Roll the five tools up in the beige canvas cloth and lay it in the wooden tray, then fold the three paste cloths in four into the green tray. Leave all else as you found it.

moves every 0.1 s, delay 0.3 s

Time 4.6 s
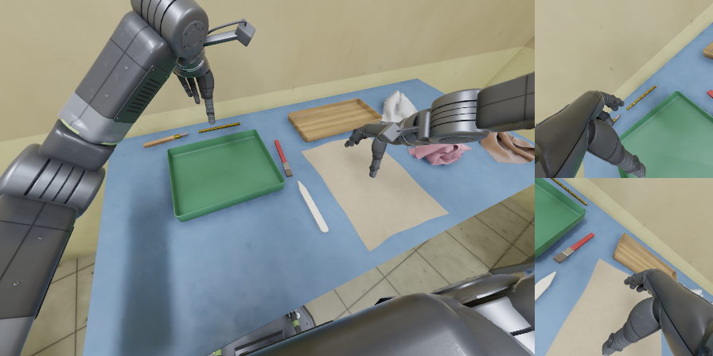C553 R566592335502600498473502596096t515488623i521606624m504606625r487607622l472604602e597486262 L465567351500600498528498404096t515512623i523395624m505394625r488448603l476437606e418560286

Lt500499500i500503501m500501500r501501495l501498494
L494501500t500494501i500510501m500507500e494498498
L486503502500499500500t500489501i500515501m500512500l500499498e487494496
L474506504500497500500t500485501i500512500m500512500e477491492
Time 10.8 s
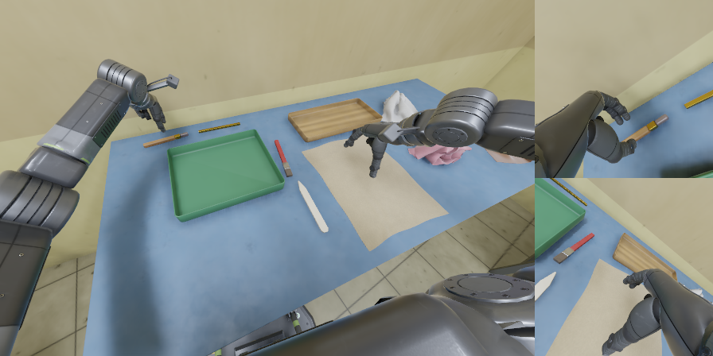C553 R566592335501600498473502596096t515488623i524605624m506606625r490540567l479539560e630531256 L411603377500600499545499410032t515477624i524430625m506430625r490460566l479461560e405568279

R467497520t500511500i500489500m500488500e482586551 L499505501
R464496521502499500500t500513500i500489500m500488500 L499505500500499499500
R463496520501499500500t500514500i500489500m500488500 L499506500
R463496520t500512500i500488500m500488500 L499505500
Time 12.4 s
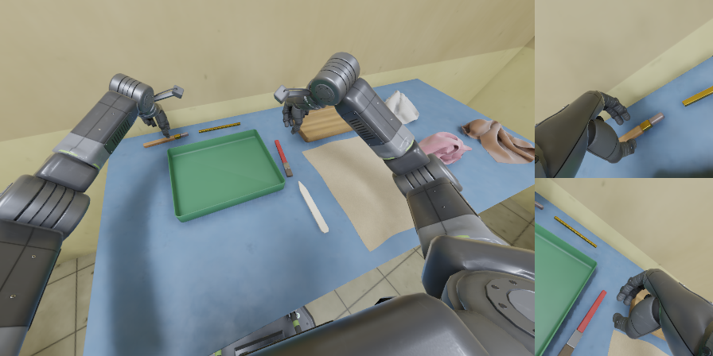C553 R517589367501600503468497595020t516530624i523565625m507565625r490540565l479539559e585580308 L412611378501600499545498411032t515477624i524430625m506430625r490460566l479461560e408571279

R468507524502499501500 L500505499
R468505526 L500505499
R467504526502499501500 L500505498
R467504526503499501500 L500505498
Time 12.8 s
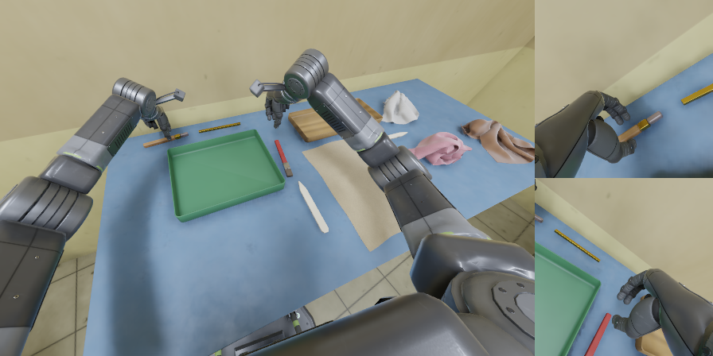C553 R504592376500600504467496594025t515527625i523567625m506567626r490540566l479539560e572580313 L412614379501600499545498411032t515477624i524430625m506430625r490460566l479461560e409572279

R468505525 L500505498
R473505522 L500505499
R478504518502500500500 L500503499
R484502513 L500502499
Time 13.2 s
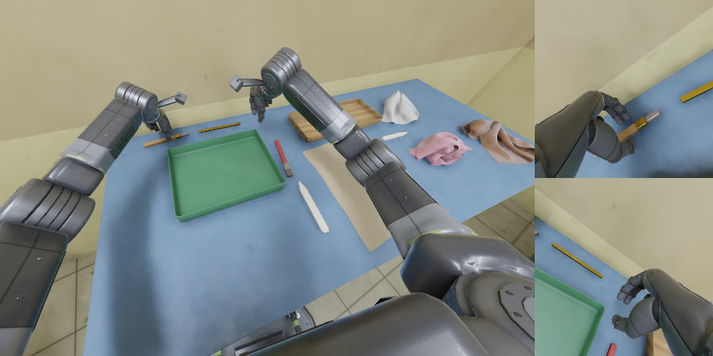C553 R492594385499600506466494594025t515527625i523567625m506567626r490540566l479539560e562578315 L412616378501600499545498411032t515477624i524430625m506430625r490460566l479461560e409573279

R489501509502499501500
hold
hold
hold
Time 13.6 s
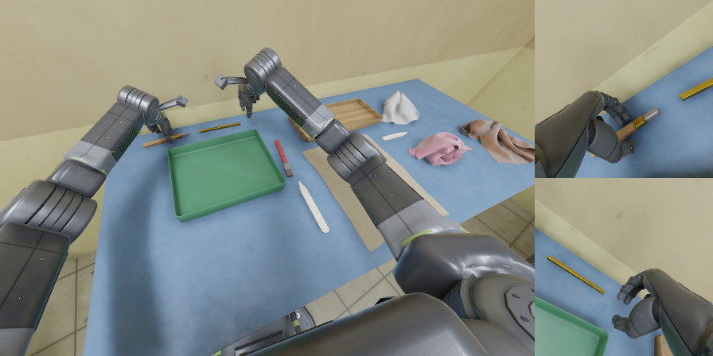C553 R482596394499600508465492593025t515527625i523567625m506567626r490540566l479539560e550575317 L412618378501600499545498411032t515477624i524430625m506430625r490460566l479461560e409574279

hold
hold
R500498499
R500497498
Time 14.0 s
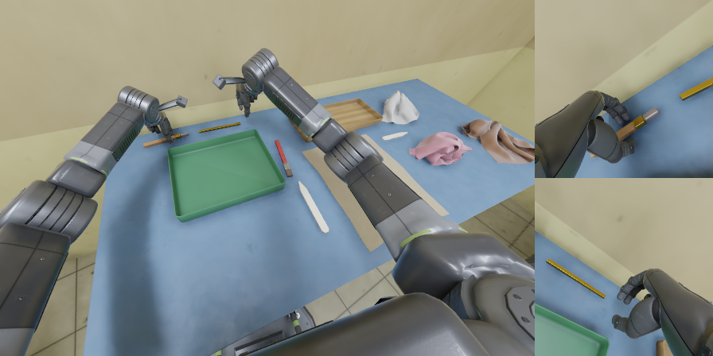C553 R482596395498600509465491593025t515527625i523567625m506567626r490540566l479539560e550575317 L412618378501600499545498411032t515477624i524430625m506430625r490460566l479461560e409574279

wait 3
Lt500497500i500502500m500503500
Lt500495500i500504500m500504500
Lm500504500
Lt500496500i500504500m500504500
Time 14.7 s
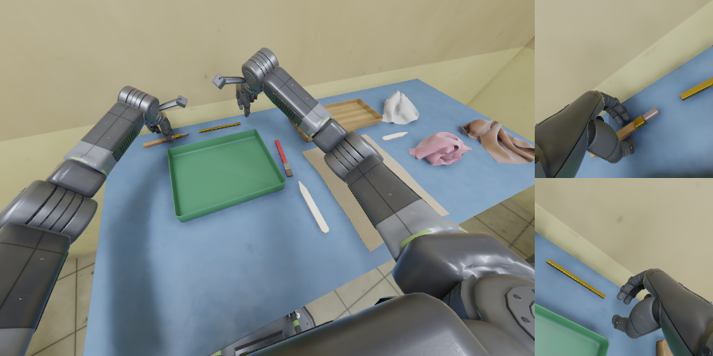C553 R481596394498600509465491593025t515527625i523567625m506567626r490540566l479539560e550575317 L412618378501600499545498411031t515476624i524430625m506430625r490460566l479461560e409574279

Lt500497500i500504500m500504500
Lt500497500i500504500m500504500
Lt500497500i500504500m500505500
Lt500497500i500504500m500504500
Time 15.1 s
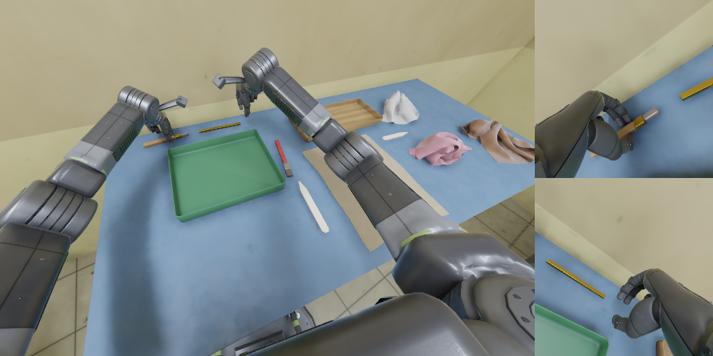C553 R481596394498600509465491593025t515527625i523567625m506567626r490540566l479539560e550575317 L412618378501600499545498411020t515471624i524435625m506435625r490460566l479461560e409574279

Lt500497500i500504500m500505500
Lt500501500i500505500m501500500
Lt500496499i500502499m500502499r500500499
Lt501488496i499504498m500505497r500500497l500500498
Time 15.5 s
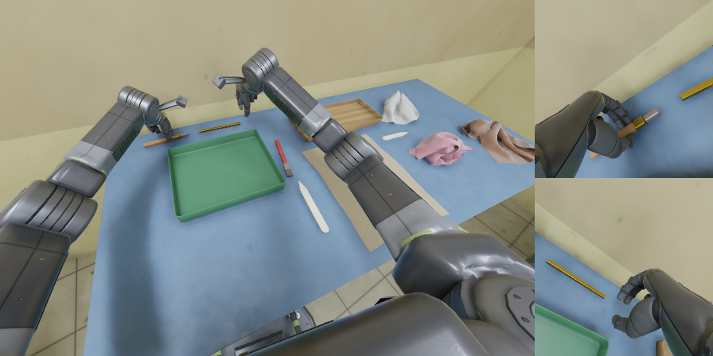C553 R481596394498600509465491593025t515527625i523567625m506567626r490540566l479539560e550575317 L412618379501600499545498411014t515469624i524439625m506439625r490460566l479461560e409574279

Lt502480493i498506497m499508496l501500497
Lt502480493i498508497m499508496r500500497
Lt501482494m499509496r500500497l501499497
Li499509497r500500497
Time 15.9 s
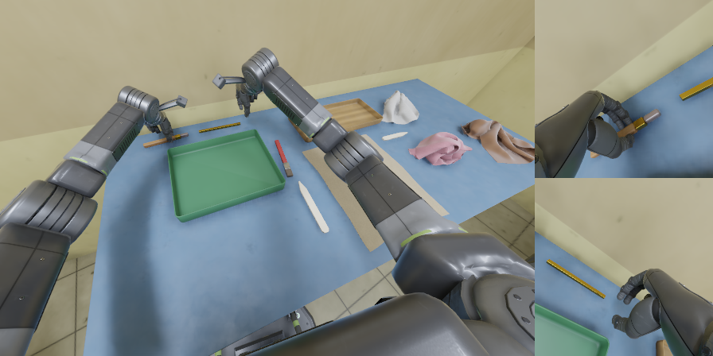C553 R481596394498600509465491593025t515527625i523567625m506567626r490540566l479539560e550575317 L412618378501600499545498411011t516467624i524440625m506441625r490460564l479461558e409574279

Lr500500497l500500498
Lr500500497l500500498
hold
Lr500499497l500499498
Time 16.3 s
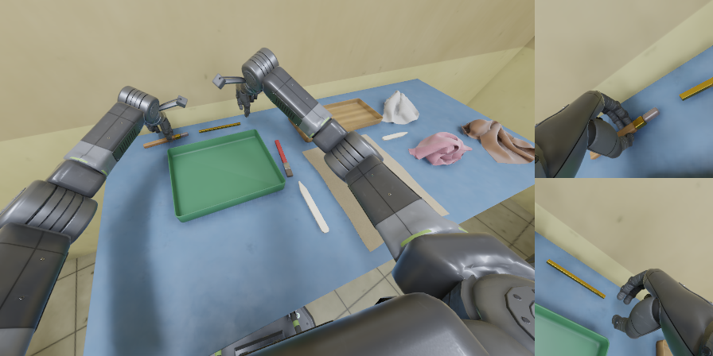C553 R481596394498600509465491593025t515527625i523567625m506567626r490540566l479539560e550575317 L412618378501600499545498411011t515466624i523440625m506441625r491460560l479460555e409574279

hold
hold
L501498499r499499499l500499498
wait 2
Lr500498499
hold
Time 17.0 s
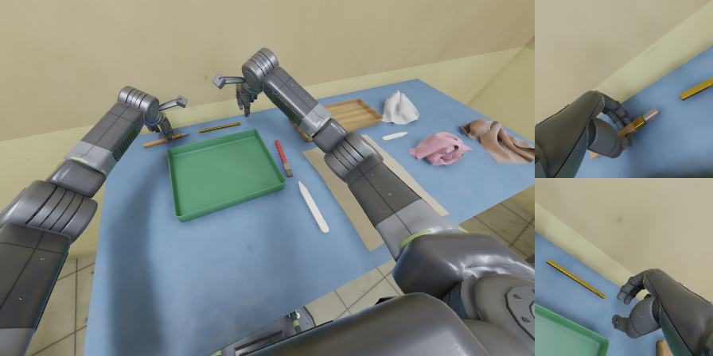C553 R481596394498600509465491593025t515527625i523567625m506567626r490540566l479539560e550575317 L412618379501600499545498411011t515466624i523440625m506441625r490459557l478459551e409574279

hold
R498499500 L501493498
R493500501499500500500 L501485498
R486502502 L500474498
R481504502 L498465497
R478505502499500499500 L494462493499501500500
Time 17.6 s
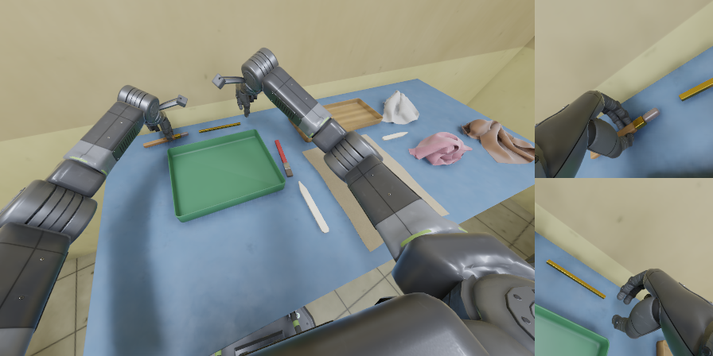C553 R480596395498600508465492593025t515527625i523567625m506567626r490540566l479539560e548575317 L412616378501600499545498411011t515466624i523440625m506441625r490457556l478459551e409573279

R477504503 L489464487
R476504504 L484469481500502500500
R477505504499500500500 L480472478500502500500e474493485
R478506504 L482474474500502500500e473494483
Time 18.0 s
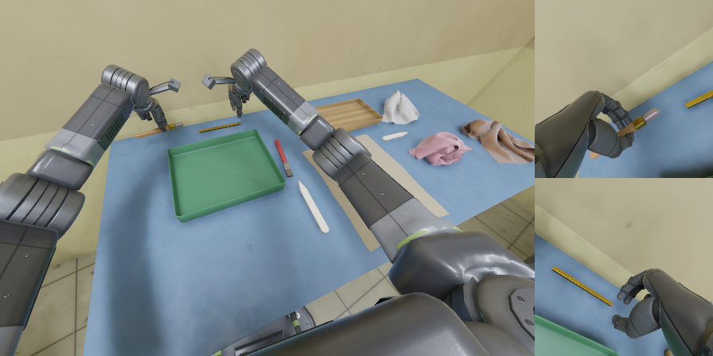C553 R472598396499600507465494593025t515527625i523567625m506567626r490540566l479539560e539572317 L410603376501600498545498411011t515466624i523440625m506441625r490457556l478459551e405568278

R479507504 L487478471500502500500
R481510502e474486495 L495485468500502500500
R484513501e476487495 L502492464499502500500
R486515501e476488494 L508495461
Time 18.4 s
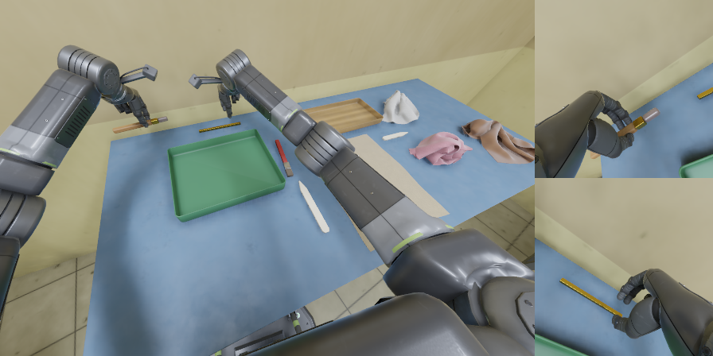C553 R463601398499600505465495593025t515527625i523567625m506567626r490540566l479539560e529567315 L403593367501600499542499409011t515466624i523440625m506441625r490457556l478459551e395567271

R487517501500500500500e471487491 L511497460499501500500
R489518501e471488489 L512496460i498510497m500506498
R492518500e467487485 L511496461499501499500
R497518499e475494486 L510496463499502499500
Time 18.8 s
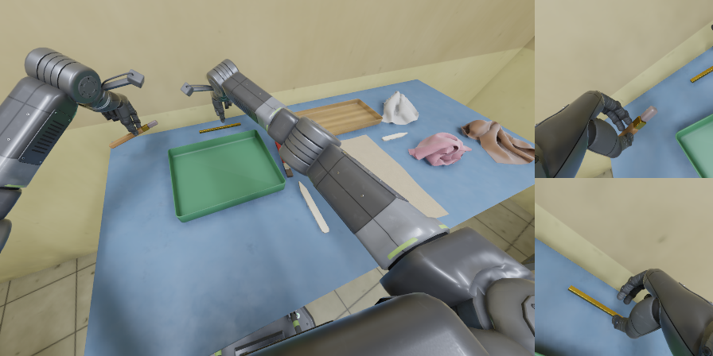C553 R457607400500600505465495593025t515527625i523567625m506567626r490540566l479539560e522564314 L404591354501600499541499409009t515466623i524440625m506443624r490457556l478459551e388569264

R501516497e488502493 L509495467
R504515497e494505496 L508496473
R504510497e489499493 L507497482
R502505497e487495490 L505498489
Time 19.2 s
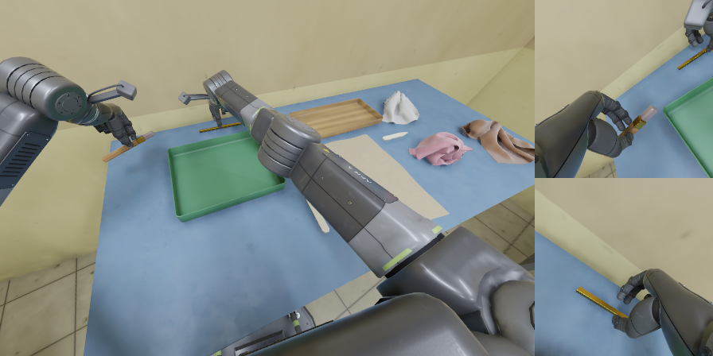C553 R454615400500600505465495593025t515527625i523567625m506567626r490540566l479539560e511560309 L408589338501600499539498408009t515465623i523439626m506442625r490457556l478459551e380571253

Re492497494 Lt501485495i498512496
hold
hold
Rt500499500
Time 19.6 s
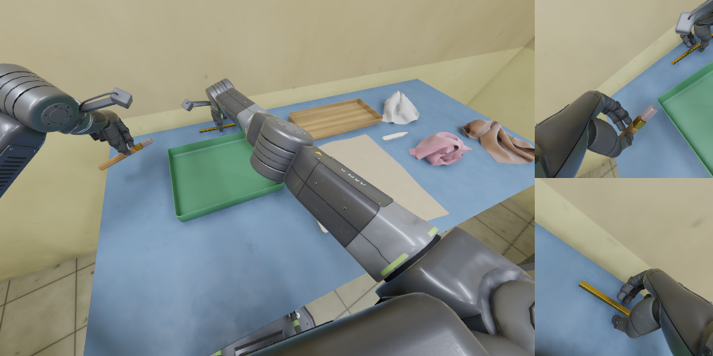C553 R454618400500600505465495593025t515527625i523567625m506567626r490540566l479539560e507559306 L410589333502600498539498408009t515465623i523440626m506442625r490457556l478459551e378572251

hold
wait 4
R501500499501501500500t500499500e512507506
R501501500502501501500e520514510
R502501499e518512509 L502499500
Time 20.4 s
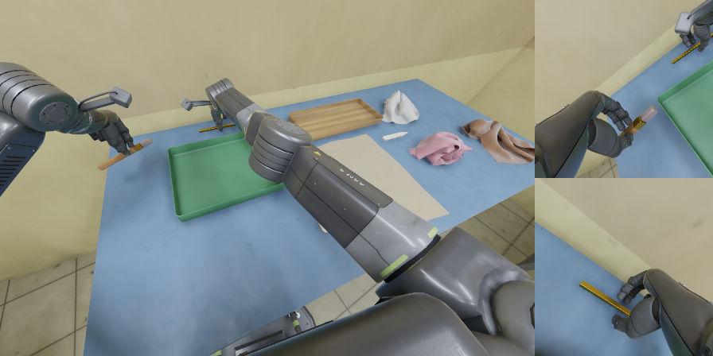C553 R455617400500600505465495593025t515527624i523567625m506567626r490540566l479539560e506559306 L410589333502600498539497408009t514465623i523440626m506442625r490457556l478459551e378572251

hold
hold
Rt500501500
hold
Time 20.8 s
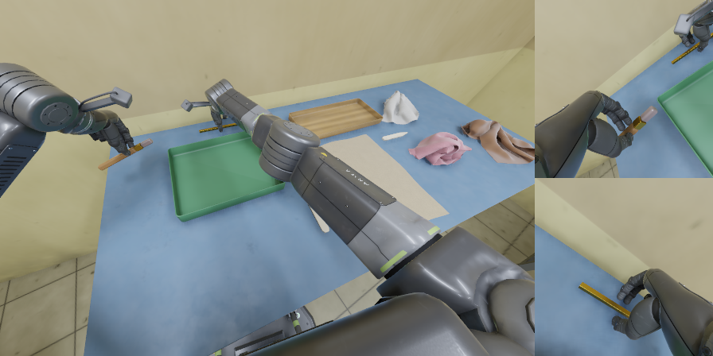C553 R454618400499600507465493594027t515525624i523567625m506567626r490540566l479539560e512563309 L410589333502600498539498408009t514465623i523440626m506442625r490457556l478459551e378572251

Rt500505500i500496500m500494499
hold
Rt500505500
Rt500505500i500496500m500496500
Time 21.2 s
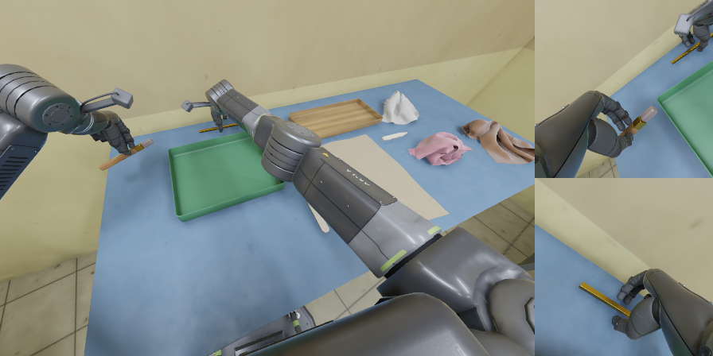C553 R454618400499600507465493594026t515526624i523566625m506566626r490540566l479539560e512563310 L410589333502600498539497408009t514465623i523440626m506442625r490457556l478459551e378572251

Rt500505500m500496501
Rt500506500i500496501
Rt500506499i500496500m500500501
Rt500506500i500495500m500501500
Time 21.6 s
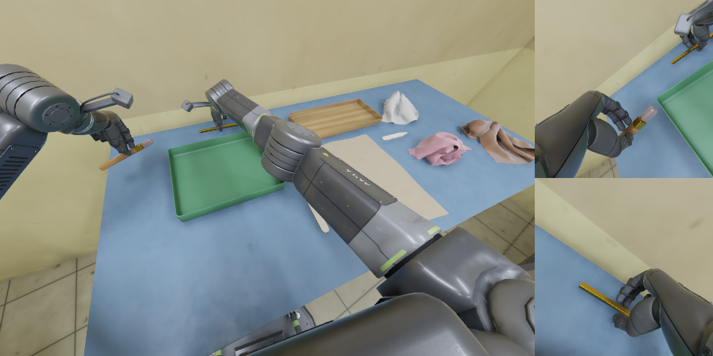C553 R454618400499600507465493594017t515529625i523562625m506560625r490540566l479539560e512563310 L410589333502600498539497408009t514465623i523440626m506442625r490457556l478459551e378572251

Rt500506500i500494500 Lt503485495i498512495
Rt500505500i500499500
Rt500503499i500498499m500498499
Rt501509497i499495498m500494498r500500498l500500499
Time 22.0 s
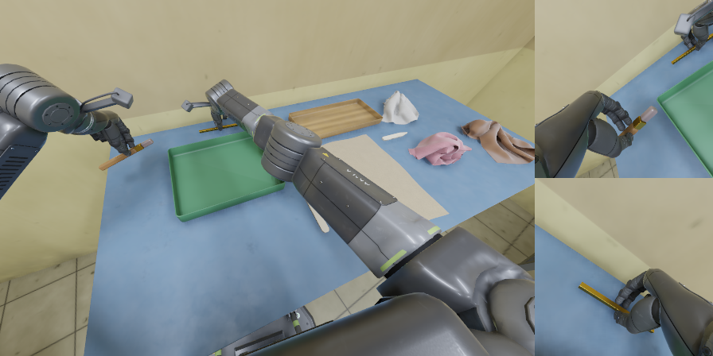C553 R454618400499600507465493594008t515535625i524557626m506559626r490540566l479539560e512563309 L410589333502600498539497408009t514465623i523440626m506442625r490457556l478459551e378572251

Rt502516494i498491497m499491497r500500497l501500497
Rt502520492i498489496m499491496
Rt502520492r500500497
Rt502520492i498489496m500492496r500500497l501500497
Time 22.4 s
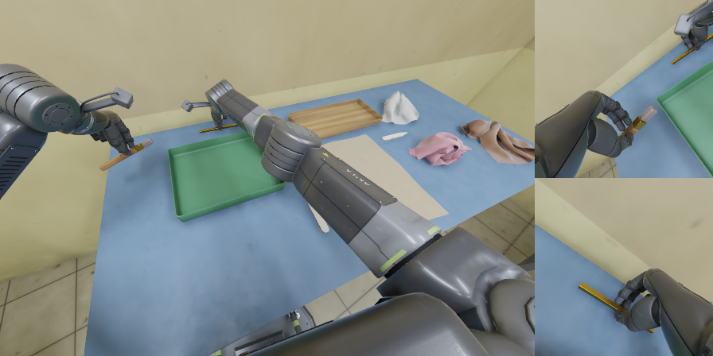C553 R454618400499600507465493594004t515537625i524556626m506557625r490540565l479539559e512563310 L410589333502600498539497408009t515466624i523440625m506443625r490457556l478459551e378572251

hold
Rr500500497
Rr500500497l500500498
hold
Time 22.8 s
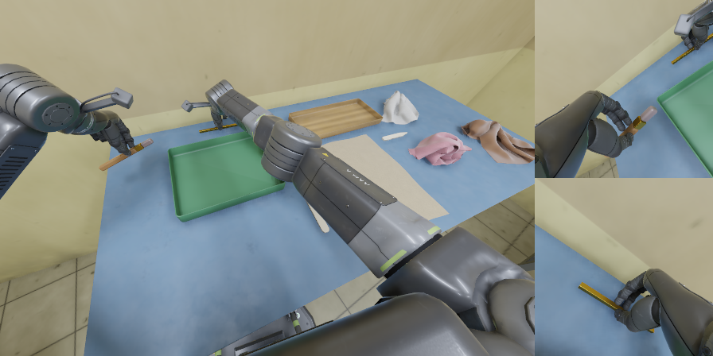C553 R454618400499600507466493594003t515538624i524556626m506556625r491540561l480539555e512563309 L410589333502600498539497408009t515466624i523440625m506443625r490457556l478459551e378572251

R502498498
R502495498r499501498l500501498
R502492498
R502490498t502517494m499494498
R503489498m499490495r500501499l500501499
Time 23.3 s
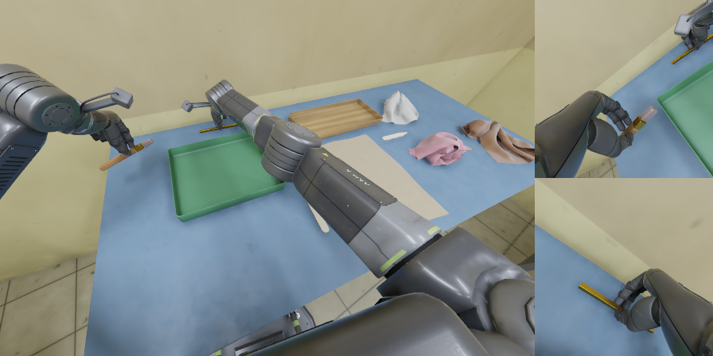C553 R454618400499600507466493594003t515538624i524556626m507556624r491540559l479539553e513563310 L410589333502600498539497408009t515466624i523440625m506443625r490457556l478459551e378572251

R502489498
R502493498t502512495m500494497r500502499
R502495498i498493497l500501500e500494501
Re501495501
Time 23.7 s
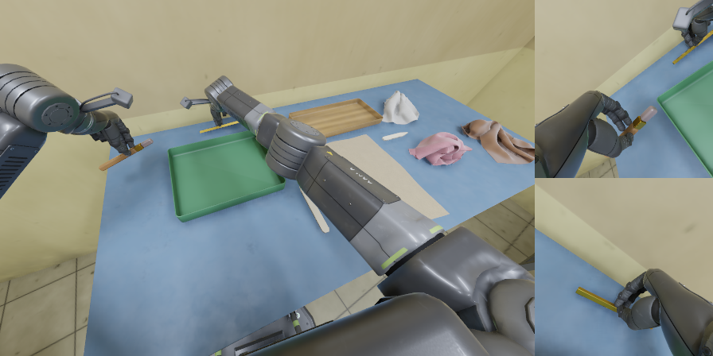C553 R454614400499600507465493594000t515546622i523552624m506553624r490541557l479541551e516563311 L410589333502600498539497408009t515466624i523440625m506443625r490457556l478459551e378572251

Ri498492497m499494497
Ri499492497
hold
Rt503513495
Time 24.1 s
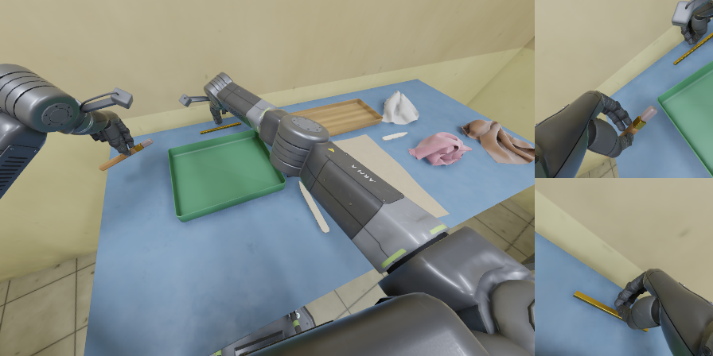C553 R455613400499600507466493594000t515546622i523552624m506553624r490542556l478542551e516561312 L410589333502600498539497408009t515466624i523440625m506443625r490457556l478459551e378572251

R501498498
R502496497500499500500
R504488493499497500500
R508480487499496499500
R510474483498495499500m500493497e536493515
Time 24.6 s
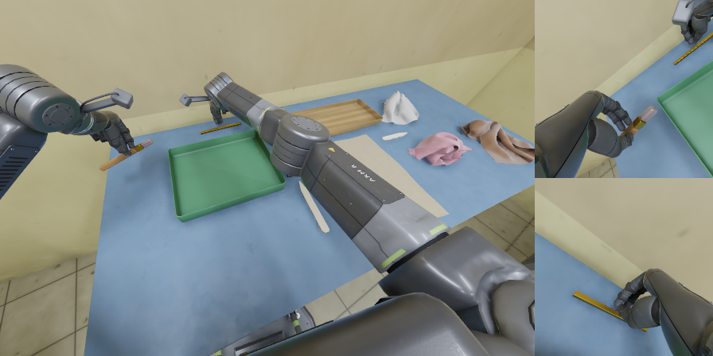C553 R454613400499600507465493594000t515546622i524552625m506552624r490542556l478542551e516561312 L410589333502600498539497408009t515466624i523440625m506443625r490457556l478459551e378572251

R511474483498495499500
R507482489498496500500
R503492494t502513494
Ri497492497
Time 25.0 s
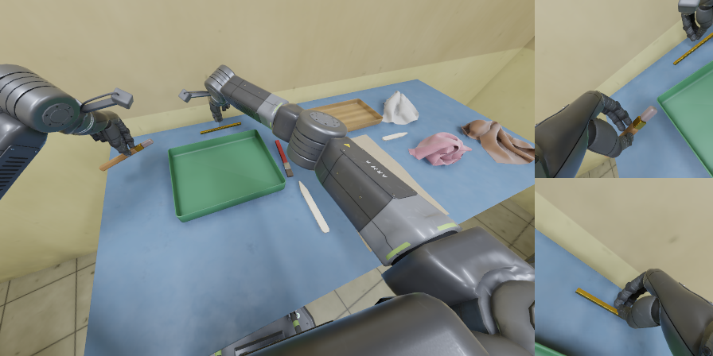C553 R457606395500600505460495592000t515546622i524552625m506552624r490542556l478542551e530559317 L410589333502600498539497408009t515466624i523440625m506443625r490457556l478459551e378572251

hold
hold
Ri498491496
hold
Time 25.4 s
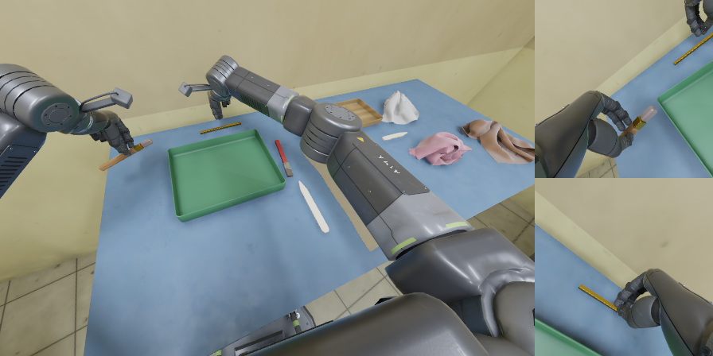C553 R457603393500600504458496591000t515546622i523552625m506552624r490542556l478542551e532559318 L410589333502600498539497408009t515466624i523440625m506443625r490457556l478459551e378572251

R503499499
hold
hold
R501498499
hold
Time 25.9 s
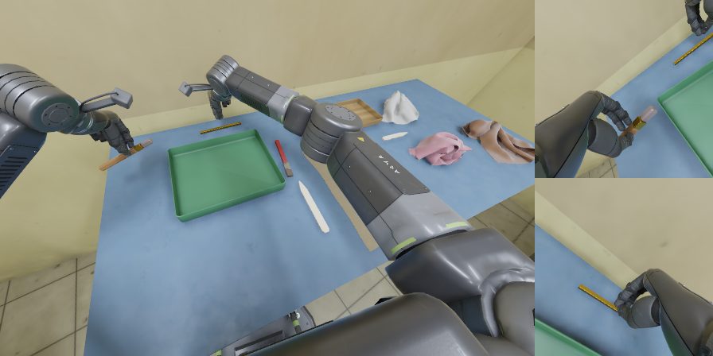C553 R458603393500600504458496591000t515546622i523552625m506552624r490542556l478542551e532559318 L410589333502600498539497408009t515466624i523440625m506443625r490457556l478459551e378572251

hold
Rt502511495i499494498
Rt501497501i501509503m499489489
Rt501479505i500526504m498487474r500499502l501499501
Rt498458504i495543501m500489460r500499503l500500503
Rt497454501i493541497m501499462r500498507l500499504
Rt500465498i494528495m501503478r500499505l501498506
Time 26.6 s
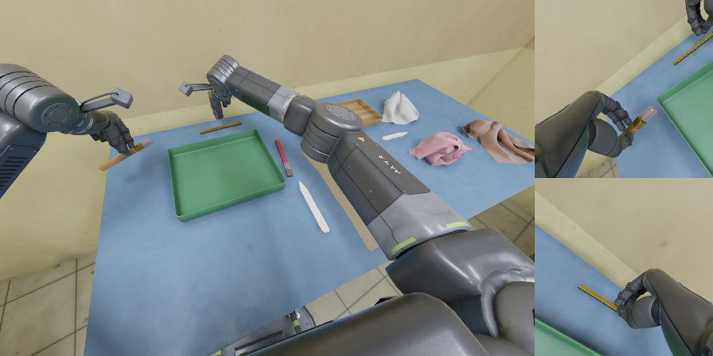C553 R458603393500600504458496591000t516542624i524561628m505544614r490542556l478542551e532559318 L410589333502600498539497408009t515466624i523440625m506443625r490457556l478459551e378572251

Rt501479497i495514496l500499503
Rt501488497m500501496r500500502 Lt501485495i499512495m500505497
Rt500493498r500500502l500500502
Rr500500502l500500502
